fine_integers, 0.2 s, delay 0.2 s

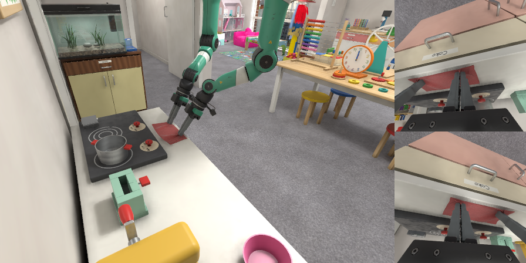R 303 -60 17, 54 12 -84, -22 97 -1, 2. L 300 57 17, 55 -10 -83, 18 98 1, 2. Base. Camera 653 809 540, -43 -73 -53, -87 50 1
30260,-6040,1685,-2908,25455,748,159,30028,5749,1689,2387,25443,-633,167,0,0,0

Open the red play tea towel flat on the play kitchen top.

30493,-5980,2959,-2846,25085,873,0,30276,5715,2968,2369,25130,-636,0,1,28,1
